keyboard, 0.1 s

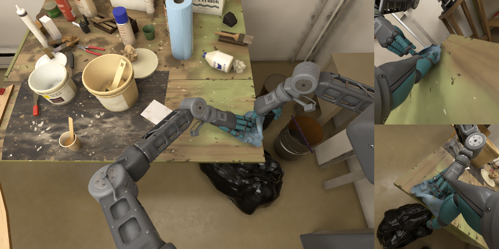R 265 734 395, 22 98 1, -98 22 -5, 43, tips 15 7 125, 15 87 125, 6 44 74, -10 40 66. L 134 818 389, 18 98 10, -98 17 8, 30, tips 56 -104 74, 27 -143 97, 4 -154 101, -18 -147 96. Base. Camera 1587, -3 89 46, 100 4 0

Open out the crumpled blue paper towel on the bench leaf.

R> d6 f2 j1 x1 L> x15 middle -1 0 1
